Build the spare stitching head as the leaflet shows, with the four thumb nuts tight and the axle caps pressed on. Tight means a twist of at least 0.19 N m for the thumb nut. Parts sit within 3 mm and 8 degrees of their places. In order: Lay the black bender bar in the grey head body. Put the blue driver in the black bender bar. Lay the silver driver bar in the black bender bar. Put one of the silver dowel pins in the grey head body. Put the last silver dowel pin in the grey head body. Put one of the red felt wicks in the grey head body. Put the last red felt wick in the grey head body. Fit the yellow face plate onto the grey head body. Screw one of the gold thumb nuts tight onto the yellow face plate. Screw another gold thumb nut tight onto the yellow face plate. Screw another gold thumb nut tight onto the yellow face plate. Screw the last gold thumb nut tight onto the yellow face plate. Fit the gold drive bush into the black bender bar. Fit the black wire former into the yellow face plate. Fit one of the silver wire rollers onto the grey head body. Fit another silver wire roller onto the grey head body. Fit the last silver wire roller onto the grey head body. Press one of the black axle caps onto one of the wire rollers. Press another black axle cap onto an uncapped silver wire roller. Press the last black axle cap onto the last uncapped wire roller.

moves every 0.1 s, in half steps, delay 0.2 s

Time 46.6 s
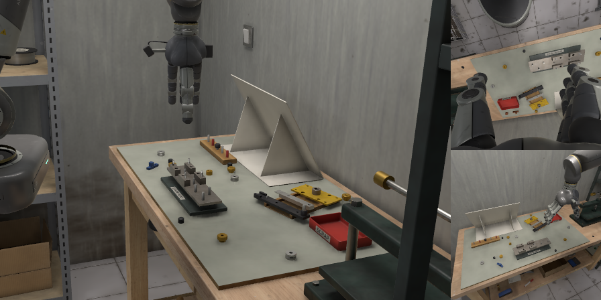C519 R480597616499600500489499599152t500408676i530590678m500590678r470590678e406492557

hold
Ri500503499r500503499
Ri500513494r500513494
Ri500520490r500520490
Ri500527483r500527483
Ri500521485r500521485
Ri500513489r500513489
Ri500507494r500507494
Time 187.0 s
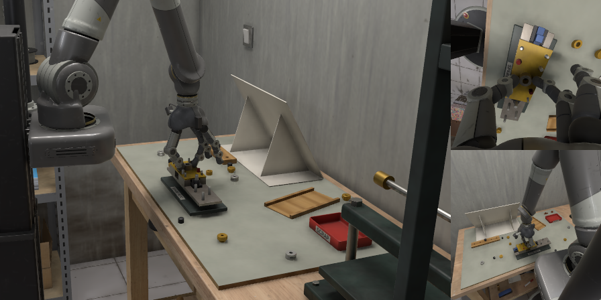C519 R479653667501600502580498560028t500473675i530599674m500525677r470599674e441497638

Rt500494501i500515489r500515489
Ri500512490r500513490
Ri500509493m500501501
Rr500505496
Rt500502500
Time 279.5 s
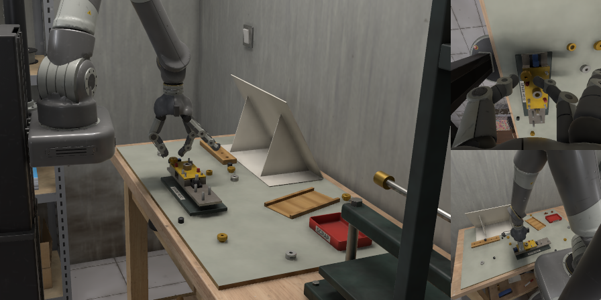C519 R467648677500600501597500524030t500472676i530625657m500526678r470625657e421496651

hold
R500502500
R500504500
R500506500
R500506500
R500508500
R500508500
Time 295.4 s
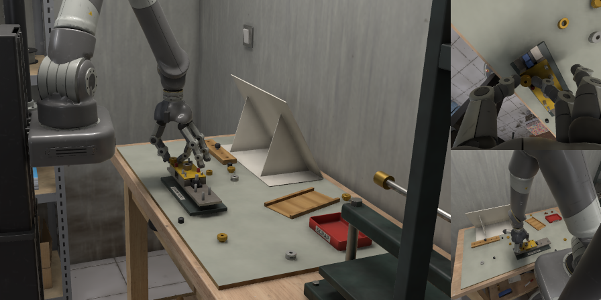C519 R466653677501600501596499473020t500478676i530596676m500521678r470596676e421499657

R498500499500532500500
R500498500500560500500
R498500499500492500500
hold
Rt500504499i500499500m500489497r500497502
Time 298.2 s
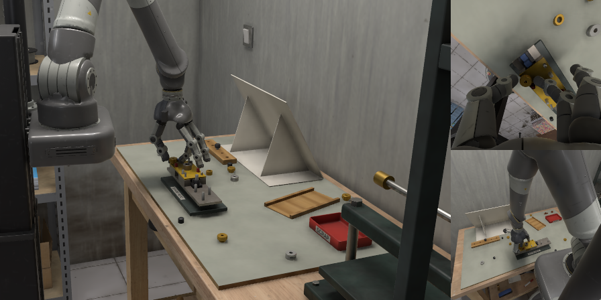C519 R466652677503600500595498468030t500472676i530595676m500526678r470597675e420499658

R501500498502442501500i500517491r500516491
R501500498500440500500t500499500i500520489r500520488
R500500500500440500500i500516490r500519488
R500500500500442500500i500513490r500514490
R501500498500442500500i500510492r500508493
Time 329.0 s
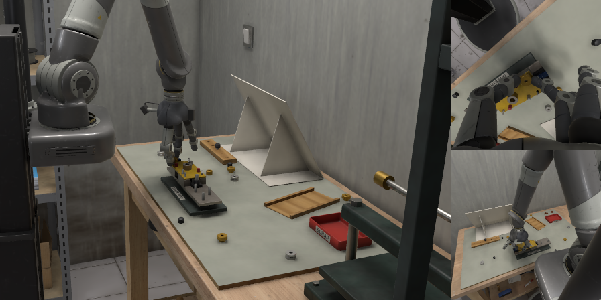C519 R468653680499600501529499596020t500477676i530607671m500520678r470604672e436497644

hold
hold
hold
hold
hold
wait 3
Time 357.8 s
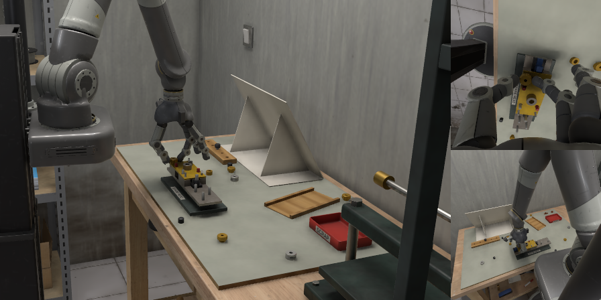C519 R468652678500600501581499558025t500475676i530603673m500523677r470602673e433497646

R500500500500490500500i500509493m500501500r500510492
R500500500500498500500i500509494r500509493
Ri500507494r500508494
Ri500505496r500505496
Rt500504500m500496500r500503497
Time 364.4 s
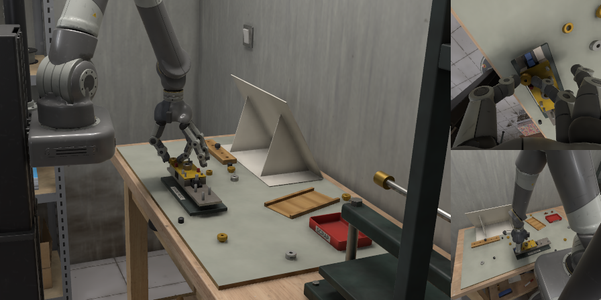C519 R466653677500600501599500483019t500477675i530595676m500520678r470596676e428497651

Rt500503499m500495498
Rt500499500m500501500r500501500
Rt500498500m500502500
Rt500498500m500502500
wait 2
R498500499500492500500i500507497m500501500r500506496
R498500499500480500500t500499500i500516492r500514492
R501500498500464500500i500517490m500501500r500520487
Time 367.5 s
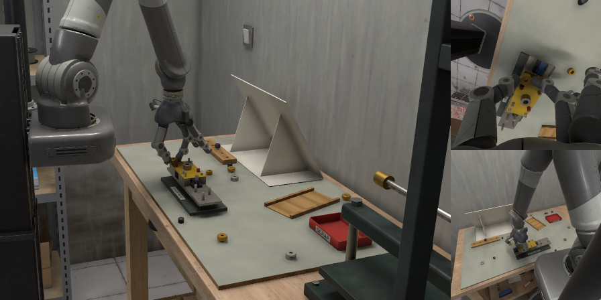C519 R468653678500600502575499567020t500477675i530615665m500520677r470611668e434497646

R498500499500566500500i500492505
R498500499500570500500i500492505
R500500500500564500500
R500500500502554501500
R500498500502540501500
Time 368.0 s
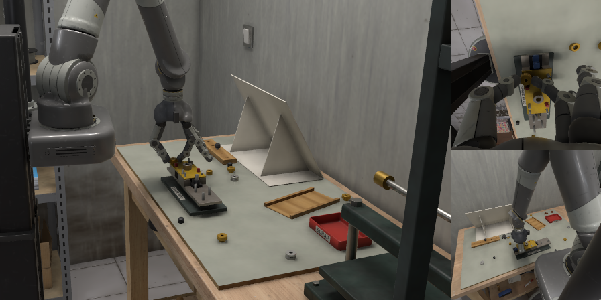C519 R467652677501600502599499510020t500477675i530602673m500520677r470603673e429497650

R500500500500524500500
R500500500498510499500
hold
hold
Rt500505498m500492497r500503498
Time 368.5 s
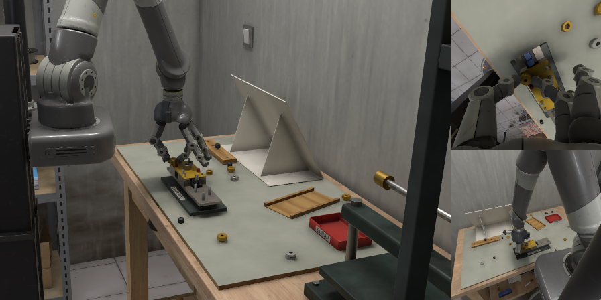C519 R466652677501600501599499483019t500477675i530600675m500520677r470602674e428497651

Rt500501500m500499500r500501500
Rt500499500m500501500
Rt500498500m500502500
hold
Rr500499501
R500500500500496500500t500499500i500505497m500501500r500504498
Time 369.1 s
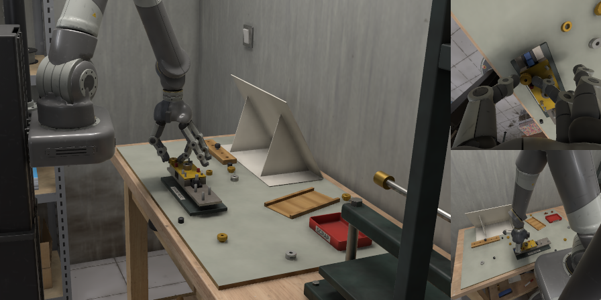C519 R466652677501600501599499484024t500475675i530600675m500522678r470603674e428497651

R500500500500486500500
R500500500500472500500i500509494r500508494
R500500500500456500500i500514491m500501500r500510493
R501498498500444500500t500499500i500515490r500511492
R501498498500434500500i500512490r500512490
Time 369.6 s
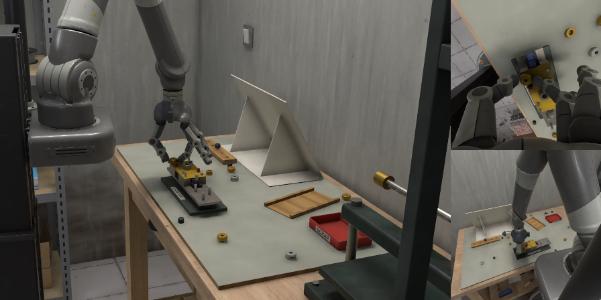C519 R467652677501600501600499505026t500474675i530610668m500523678r470610668e429497650

R498500499500430500500r500510492
R498500499500436500500i500505496r500507494
R500500500500446500500i500509492
R500500500500460500500i500508493
R500500500500476500500i500504496r500503497
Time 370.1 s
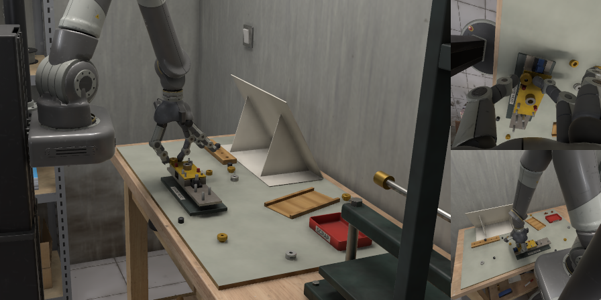C519 R468652678500600502578499562027t500473676i530621661m500524678r470623659e433497646

R500500500500490500500
hold
hold
Rt500504500m500496500r500503497
hold
Rt500504500
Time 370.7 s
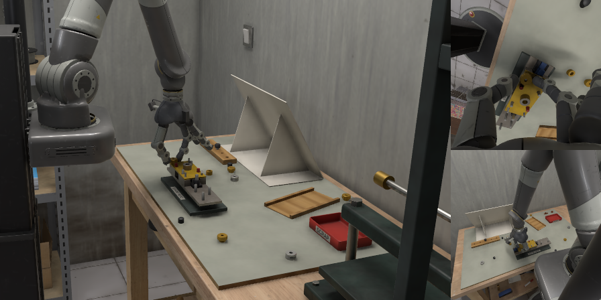C519 R468652678500600502571499571026t500474675i530625657m500523678r470622660e434497645

Rt500501500i500499501m500497499r500503498
Rt500504498i500494505m500491496r500499500
Rt500508497i500493506m500486495r500495504
R500500500500504500500i500492506r500492506
R500498500500514500500t500508498i500492506m500487496r500492506
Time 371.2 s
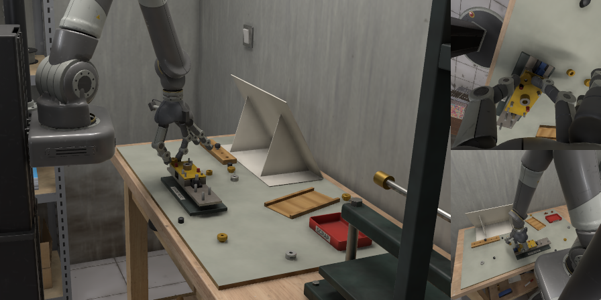C519 R468652678500600502571499571020t500477675i530620661m500520677r470620661e434497645

R500498500500528500500i500492506r500492506
R500500500500544500500i500492505r500492505
R498500499500558500500t500509497i500492505m500487495r500492505
R500500500502568501500i500492505r500492505
R500500500502570501500i500492505r500492505e481502518
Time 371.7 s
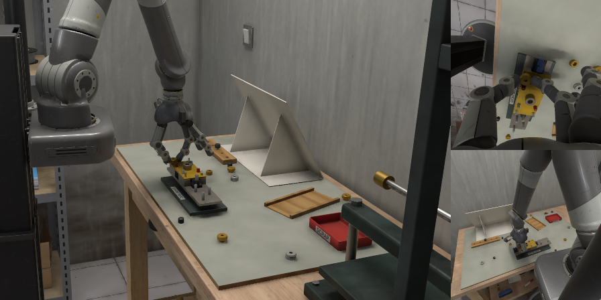C519 R467652678501600502590499543019t500478675i530608669m500520677r470607670e432497647

R501500498500564500500i500492504r500492504e480502520
R500500500500554500500i500492504r500495502
R500500500500540500500
R500500500500524500500i500496502r500497501
R500500500500510500500
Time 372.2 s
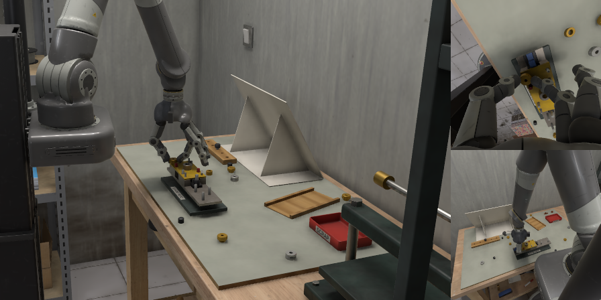C519 R467652677501600502600500491019t500478675i530597675m500520677r470598675e429497650

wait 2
Rt500505498m500492497
Rt500501500m500499500
Rt500499500m500501500r500501500
Rt500497500m500502500
hold
Rr500499500
R500500500500496500500
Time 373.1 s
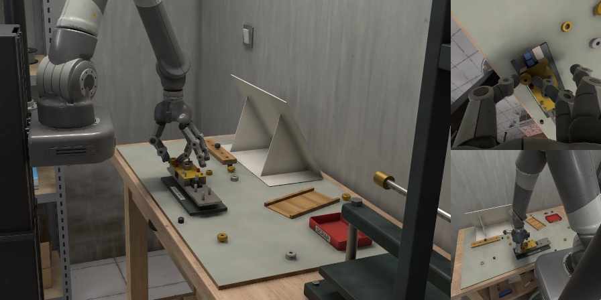C519 R466652677501600502599500483023t500475676i530595676m500522678r470596676e428497651

R500500500500486500500i500515492m500501500r500514492
R500500500500472500500i500519489m500502500r500519489
R500500500500456500500t500499500i500518489r500519489
R500498500500442500500i500514490r500514490
R498498499500432500500i500511492r500510493
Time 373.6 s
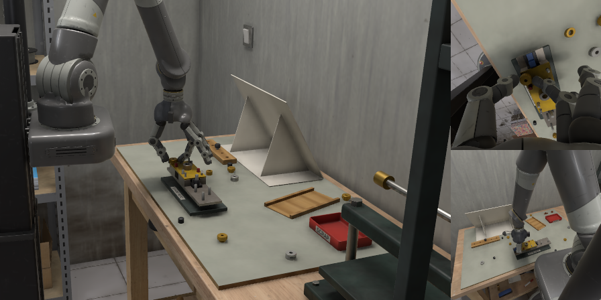C519 R467653677500600502600499505026t500474676i530612667m500524678r470613666e429497650

R500500497500430500500i500508494r500507494
R501500498500436500500i500505496
R502500501500448500500
R500500500500462500500i500501499r500501499
R500500500500474500500r500501499
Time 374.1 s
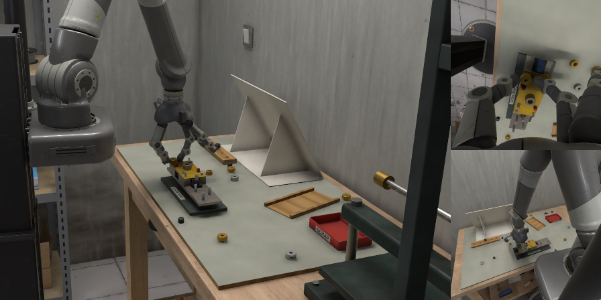C519 R468652678500600502578499562027t500473676i530624658m500524678r470624658e433497646

hold
hold
Rt500502500m500499500
Rt500504500m500496500
Rt500504500
Rt500501500m500499500
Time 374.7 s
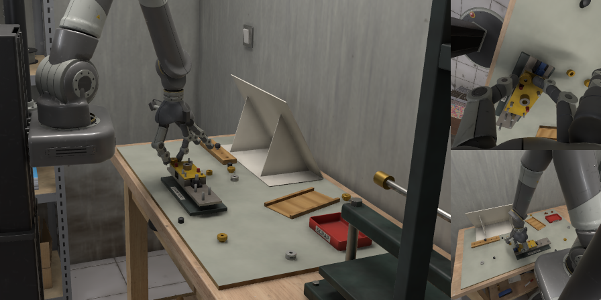C519 R468652678499600502571499571027t500474676i530624657m500524678r470624657e434497646

Rt500503499i500498502m500496499r500498502
Rt500506498i500494505m500490497r500493506
Rt500509497i500493506m500487495r500493506
R498500499500508500500i500492506r500492506
R498500499500520500500t500509497i500492506m500487495r500492506
R500500500500536500500i500492506r500492506
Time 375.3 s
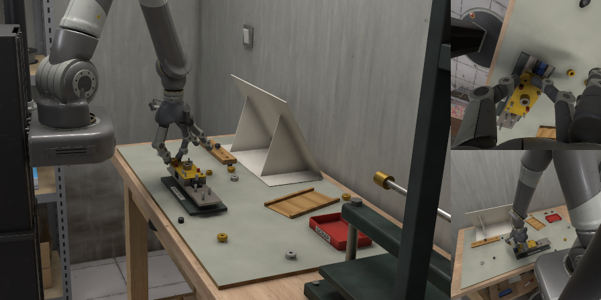C519 R468652678499600502571499570019t500477675i530620661m500520677r470619661e434497646

R500500500500552500500i500492505r500492505
R500498500500564500500i500492505r500492505
R500500500500570500500i500492505r500492505
R500500500500566500500i500492505r500492505
R500498500500560500500m500487496r500493504
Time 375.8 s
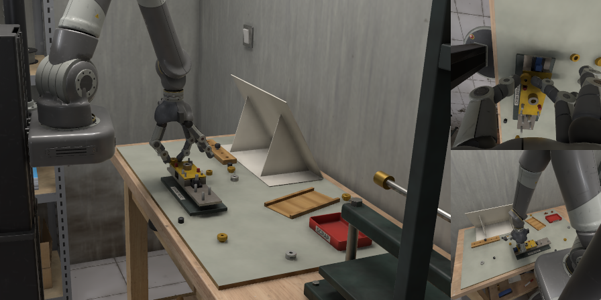C519 R467652677500600502595499530019t500477675i530606671m500520677r470606671e431497649

R498500499500546500500
R500500500500532500500
R500500500500518500500
Rr500498501
hold
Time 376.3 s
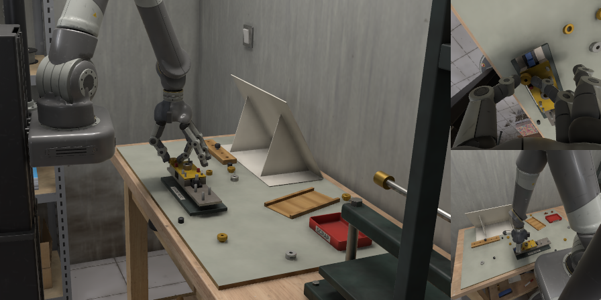C519 R466652677501600502599500484019t500478675i530599675m500520677r470598675e428497651

hold
Rt500505498m500492497
Rt500501500m500499500r500501500
Rt500499500m500501500
Rt500497500m500502500
hold
Rm500501500
R500500500500496500500
R500498500500486500500i500505497m500501500r500505497
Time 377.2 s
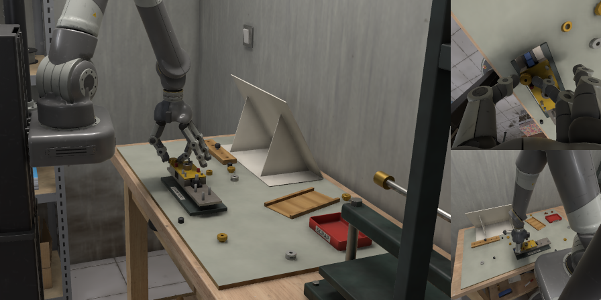C519 R466653677501600502599500484024t500475675i530599675m500522678r470598676e428497651

R500498500500472500500i500514491r500515490
R500500500500456500500t500499500i500515491m500502500r500517489
R501500498500444500500i500515490r500518487
R501500498500434500500i500512490r500513490
R498500499500430500500i500509493
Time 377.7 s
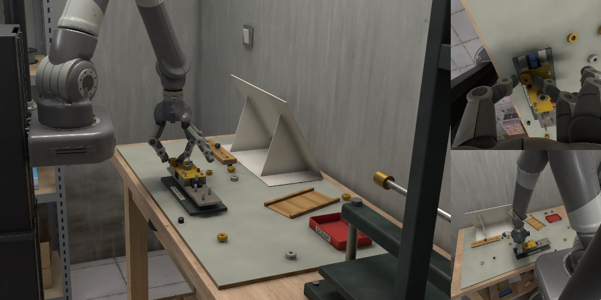C519 R467652677500600502599499517027t500474675i530615665m500524678r470616664e430497649

R500500500500436500500i500506495r500504496
R500500500500446500500r500502498
R500500500500462500500i500501499
R500500500500476500500r500501499
hold
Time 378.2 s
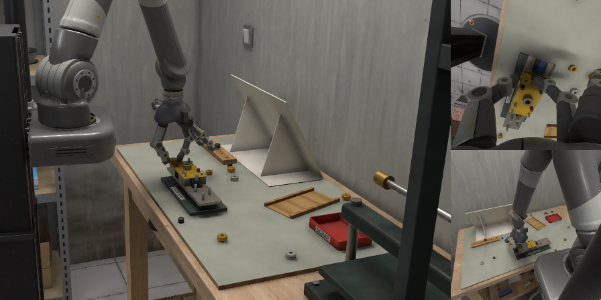C519 R468653678500600502574499567028t500473675i530624657m500525678r470624657e434497646

Ri500503498
Rr500501500
Ri500502498
Rt500504500m500496500
hold
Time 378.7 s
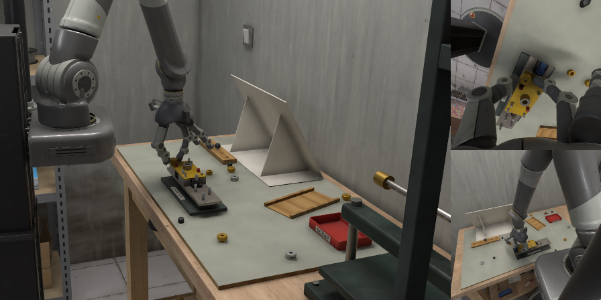C519 R468653678500600502571499570028t500473675i530624657m500525678r470625656e434497646

Rt500504500m500496500
Rt500501500i500499501m500497499r500499501
Rt500505498i500494505m500491497r500496503
Rt500508497i500493506m500486495r500492506
R500500500500504500500i500493506r500493506
R501498498500514500500t500509497i500492506m500486495r500492506
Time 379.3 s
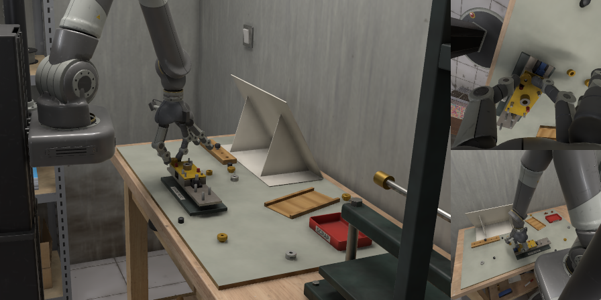C519 R468653678500600502571499570020t500477675i530620661m500520678r470620661e434497646

R501498498500528500500i500492506r500492506
R498500499500544500500i500492506r500492506
R498500499500556500500i500492505r500492505
R500498497500566500500i500492505r500492505
R498498499500570500500r500493504
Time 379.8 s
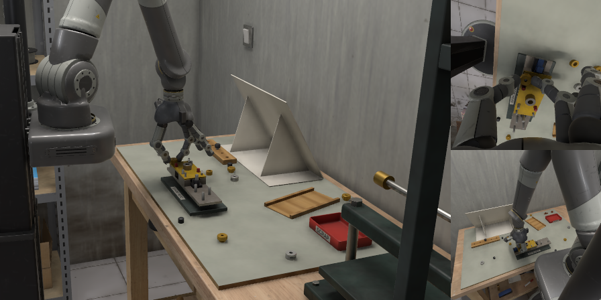C519 R467653678500600502590499543019t500477675i530609669m500520677r470609669e432497647

R500500500500564500500i500494503r500493504
R500500500500552500500
R500498500500540500500i500496502r500496502e483502512
R500498500500526500500i500495502
R500500500
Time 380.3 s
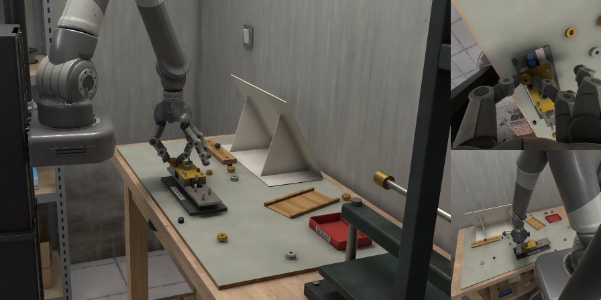C519 R467653677500600501600500491019t500477675i530600674m500520677r470600674e429497650

Ri500496502r500498501
hold
hold
Rt500505498m500492497
Rt500501500i500501500m500499500r500501500
Rt500499500m500501500
Rt500498500m500502500
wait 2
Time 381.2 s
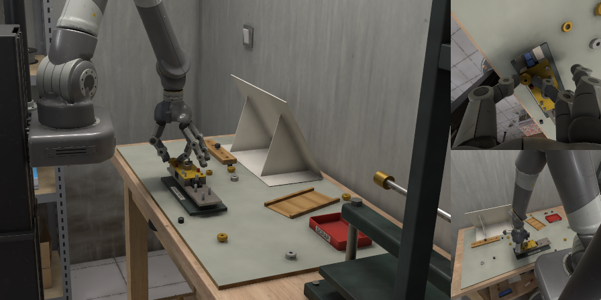C519 R466652677501600501599500484023t500475675i530596676m500522678r470598676e428497651

R500500500500496500500t500499500
R500500500500486500500
R500500500500472500500i500508495m500501500r500507496
R500500500500456500500i500514492r500512492
R498500499500444500500t500499500i500516490m500502500r500513492
R500498497500434500500i500516489r500514490
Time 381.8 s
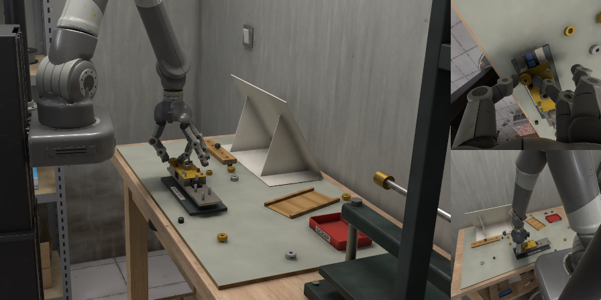C519 R467653677500600501600500500025t500474675i530600674m500523678r470602674e429497650

R501498498500430500500i500514489r500514489
R500500500500436500500i500511492r500511491
R500500500500448500500i500507495r500507494
R500500500500462500500r500504497
R500500500500476500500
